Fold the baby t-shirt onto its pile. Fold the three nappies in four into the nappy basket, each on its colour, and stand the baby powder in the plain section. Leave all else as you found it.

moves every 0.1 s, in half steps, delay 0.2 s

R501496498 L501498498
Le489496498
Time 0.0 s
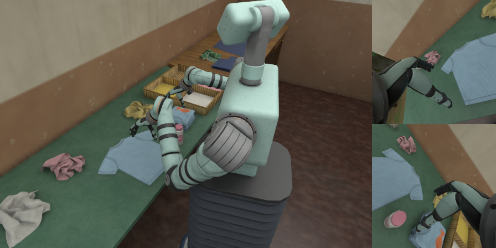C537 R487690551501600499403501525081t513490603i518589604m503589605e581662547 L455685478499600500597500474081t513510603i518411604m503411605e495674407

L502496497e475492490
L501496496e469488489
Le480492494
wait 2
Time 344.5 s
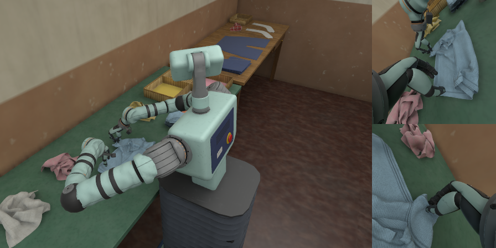C537 R405744537498600500400498503000t511529605i517541605m504541605e498696563 L406731485500600501509501400034t513484604i518437605m504437605e413678388

R526478486501526503500
R529482486501526503500
R532488485502526504500
R531490483501526506500
R532494481499526504500
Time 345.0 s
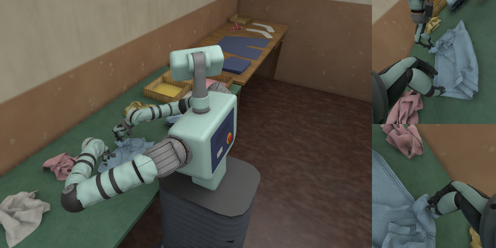C537 R411739534495600502404495528000t512530605i518541605m502539604e501701562 L406731485500600501509501400034t513484604i518437605m504437605e413678388

R531496483501524503500
R530498484501524503500
R527502485501526503500e508526474
R526508486501526503500e508526471
R523510487499526504500e510526468
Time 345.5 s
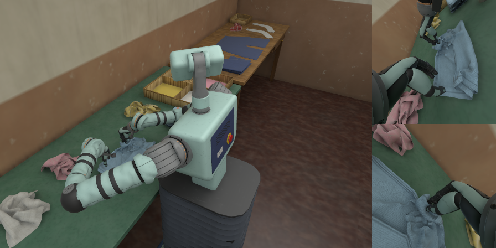C537 R419739529492600503414491550000t511531605i518541605m502539604e505708556 L406731485500600501509501400034t513484604i518437605m504437605e413678388

R520510492499526504500
R515514493499526504500
R501496503500500500500
L502496501
hold
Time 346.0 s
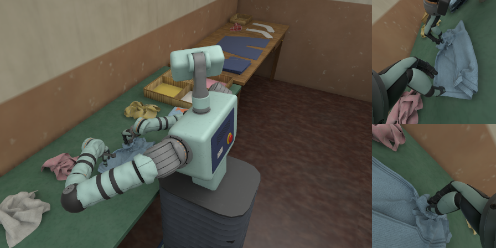C537 R423740527490599504422490561000t511531605i518541605m502539604e507713551 L406731485500600501509501400034t513484604i518437605m504437605e413678388

hold
hold
Re495490511
R503498499e481466535
Re469442552
R503496499e464428553
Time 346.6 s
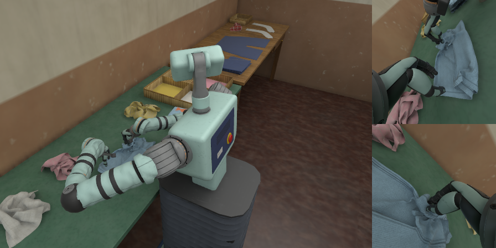C537 R423740527490599504422490561000t511531605i518541605m502539604e507712552 L406731485500600501509501400034t513484604i518437605m504437605e413678388

Re460422548
Re461426539
R502496501e475452522
Re491480506
hold
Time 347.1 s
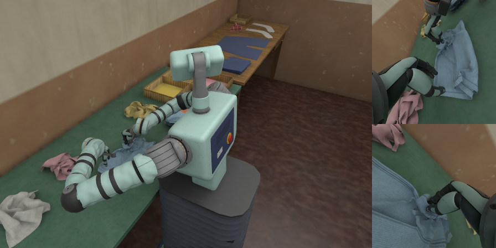C537 R423740527489599504422489561000t511531605i518541605m502539604e498694565 L406731485500600501509501400034t513484604i518437605m504437605e413678388

hold
R503498499
hold
Rt505530485i497482490m502493496
R502498501498498496500t503514494i499497498m501505500
R501498503496496492500t502489500i500518501m500522502
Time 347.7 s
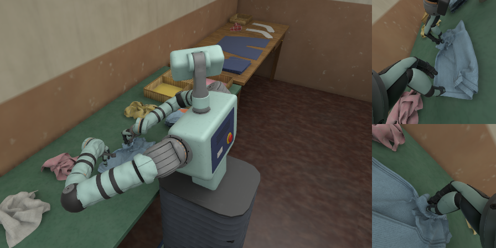C537 R423740527490599504422490561000t511531605i518541605m502539604e497692566 L406731485500600501509501400034t513484604i518437605m504437605e413678388

R498496503495494489500t502478500i500527501m500526502
R498496503493492485500t502473500i499525500m501526500
R498496503493492485500t500482500i499518499
R498498503493492488500t500493499i500507499m501507499
R499498504495494489500
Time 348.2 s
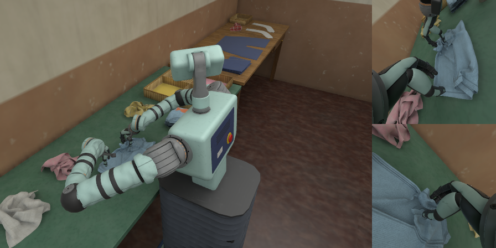C537 R422740528500600499418500557041t513512605i518566606m503566606e496690566 L406731485500600501509501400034t513484604i518437605m504437605e413678388

R501496503497496493500
hold
hold
hold
R507500497498498499500
R512502496496496495500
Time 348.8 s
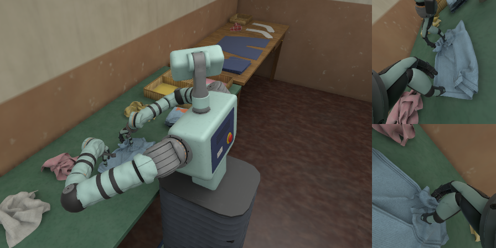C537 R422740529506600496416507554049t513509604i518570605m503570605e495688567 L406731485500600501509501400034t513484604i518437605m504437605e413678388

R515502496495494494500
R518502495495492494500
R521502495496490495500
R522502493496492495500
R522500493496494495500
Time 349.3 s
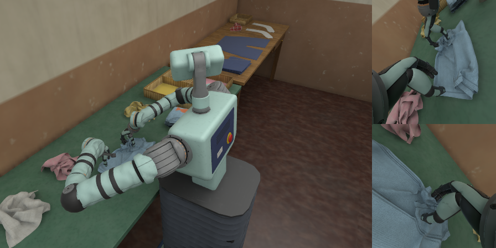C537 R425741528511599493414513549049t513509604i518570605m503570605e496688568 L406731485500600501509501400034t513484604i518437605m504437605e413678388

R521498490498494496500
R521498490498494499500
R521498490497494498500
R516498491
R512498493498498499500
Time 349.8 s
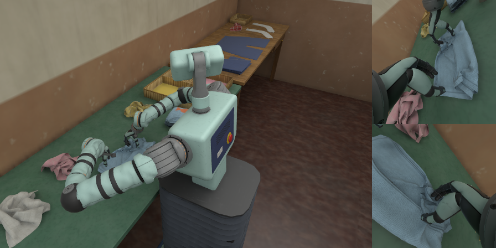C537 R431742525514599491411517543049t513509604i518570605m503570605e499688570 L406731485500600501509501400034t513484604i518437605m504437605e413678388

R508496496
R504496498
hold
hold
R511498495500496500500
R521500490500492500500e507496507
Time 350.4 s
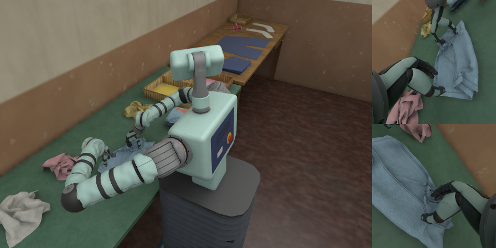C537 R433742524516598490411518541049t513509604i518570605m503570605e500688571 L406731485500600501509501400034t513484604i518437605m504437605e413678388

R528500488499490502500
R529498486499488502500
R527496485499484502500
R526494486497480501500
R522490489497478501500
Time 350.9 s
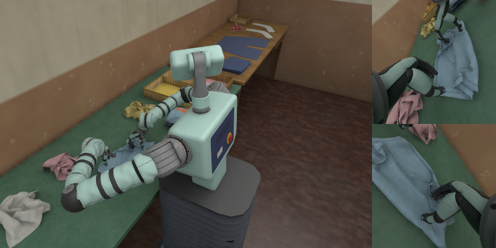C537 R438742522515598491408517534049t513509604i518570605m503570605e503688573 L406731485500600501509501400034t513484604i518437605m504437605e413678388

R518486491496478502500
R513484495496480502500
R508484496498480503500
R504482501499478504500
R503480502499478504500
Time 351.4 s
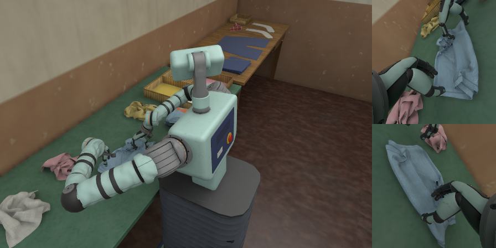C537 R443740519515598492403517515049t513509604i518570605m503570605e507686576 L406731485500600501509501400034t513484604i518437605m504437605e413678388

R503478502498478506500
R504476505498478506500
R505476506499480504500
R505474506499480504500
R505476506499484504500
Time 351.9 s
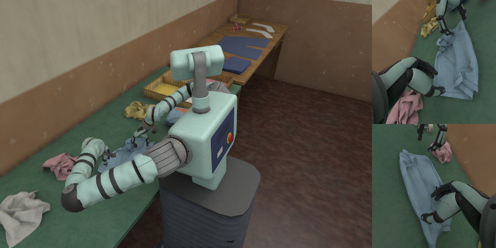C537 R443735520512599494401512494049t513509604i518570605m503570605e511682579 L406731485500600501509501400034t513484604i518437605m504437605e413678388

R505482506501490503500
R503490502499494502500
hold
hold
hold
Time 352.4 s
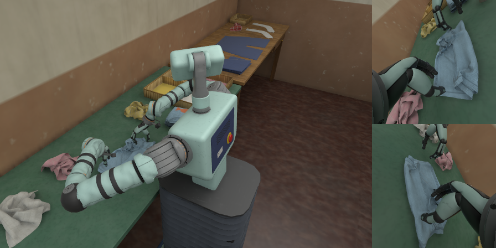C537 R444731521509599495402508482049t513509604i518570605m503570605e513678582 L406731485500600501509501400034t513484604i518437605m504437605e413678388

hold
R496498502502494501500t500506500i500495500m500495500 Lt500499500i500501500m500501500
R489498502501486503500 L502498501500502500500
R483500503502476504500i500495500m500495500 L501498503500504500500
R481502504501472506500i500498500m500499500 L499498502500506500500
R479504505501470506500t500512499i499493499m500496499 L500498500499506502500
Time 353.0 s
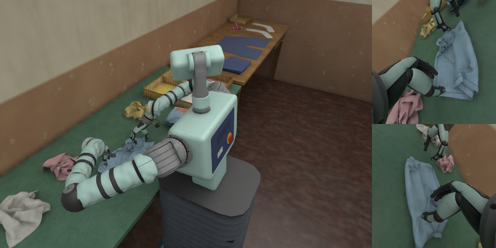C537 R442731522509600496404507474040t513513604i518566605m503566605e513678582 L406731485500600501508501400033t513483604i518438605m504438605e413678388

R481506504501470506500t500502500i500498500m500499500 L500498500499504502500
R482510505503470507500t500510499i500492499m500495499 L498498503500504500500
R482512505503468507500t500496500i500502500m500500501 L497498505500506500500
R481514504501468506500 L497500505500506500500
R481518504501470506500t500494501 L495500507502508501500
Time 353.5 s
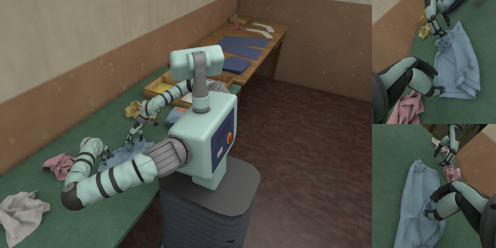C537 R436734523504600500415503447027t513521604i518560605m503562605e511676582 L405731486500600500503500400032t513483604i518438605m504438605e413677390

R483528503499472504500m500501500 L490500508502512501500
R484534506499474502500 L486502510500516500500
R477524513502482501500 L488502511500514500500
R468508519502492501500 L492500509500512500500
R460500523500496500500 L494498505499510502500
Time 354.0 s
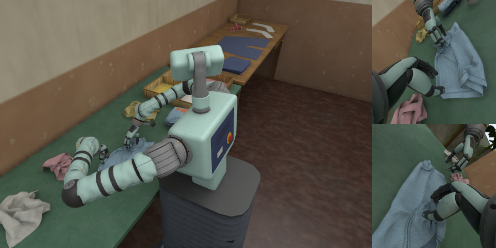C537 R430741525501600500432501427035t513515605i518563605m503563605e506679579 L402732488500600501492501400032t513483604i518438605m504438605e412678393

R455498527500496500500 L494498505499508502500
R455500527 L494498505500508500500
R459504525 L494498505500508500500
R461508525 L497498505502508501500
R460508526 L498498503502508501500
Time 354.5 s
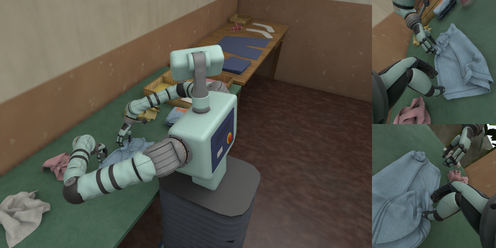C537 R418743532501600500435501424035t513515605i518563605m503563605e499680574 L400733490500600500483500401032t513483604i518438605m504438605e411679397

R460506526 L495498504500508500500
R461504525 L494498505500508500500
R459502528502502501500 L493500507500510500500
R460500531502506501500 L490500508500512500500
R471494524502506501500 L490498510500512500500
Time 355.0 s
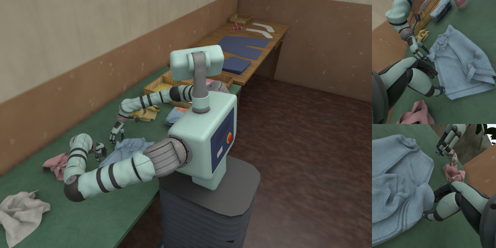C537 R407745539502600500435501424035t513515605i518563605m503563605e491683567 L398733492500600501475501403032t513483604i518438605m504438605e411679400

R487484513502506501500 L490498510499512502500
R498464506502506501500 L492500509499512502500
R502450504502506501500 L493500507500510500500
R504450501e502472518 L497498505502508501500
R504460498500502500500e501476513 L499498502
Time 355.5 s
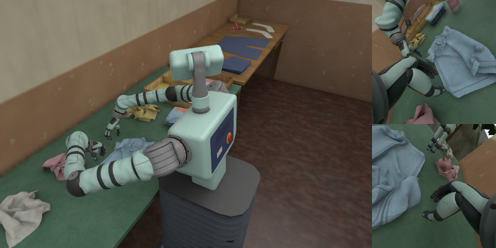C537 R401741544501600501431501428035t513515605i518563605m503563605e486681563 L395734494500600500464500407032t513483604i518438605m504438605e411680405

R504476498 L500498500500502500500
hold
hold
hold
R511504498500498500500t500502500m500499500 L503504499
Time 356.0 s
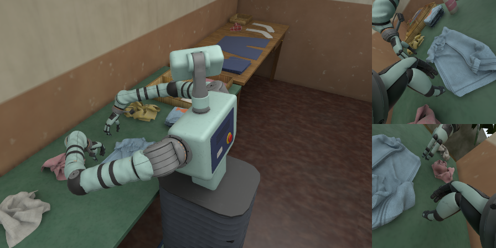C537 R401734544501600501430501429035t513515605i518563605m503563605e487676567 L394734495500600501461501408032t513483604i518438605m504438605e411681407

R521512497500496500500t500508499i500496500m500497499 L503512499
R532518500499494502500t500502500i500499501m500497500 L503518499
R539522500499494502500t500506499i500497500m500498499 L504522498
R543524498500494500500t500498500i500499500m500499500 L504524498
R541522497498492499500i500499500 L503524499
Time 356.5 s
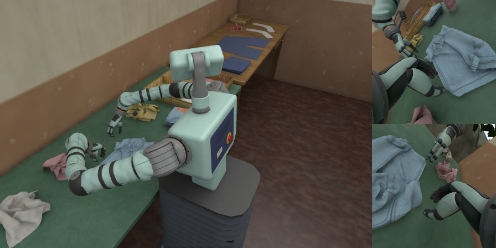C537 R406738544500600501432501427029t513520604i518561605m503561605e490678569 L394738495500600501461501408032t513483604i518438605m504438605e412682408

R541522497498492499500 L503526499
R540524498500494500500 L501524498
R533518498500494500500 L503516499
R524510497 L502510501
R514504497
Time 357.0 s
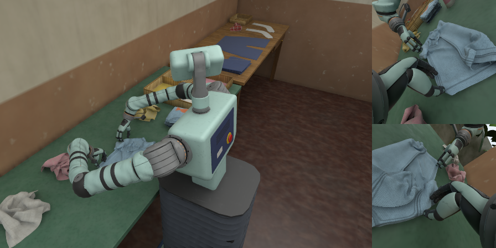C537 R417745543500600500437501423030t513518604i518561605m503560605e499682573 L395745495500600501461501408032t513483604i518438605m504438605e413687409

R504500498 L503500499
hold
hold
hold
R501498498 L501498498
R501500498 L501500498
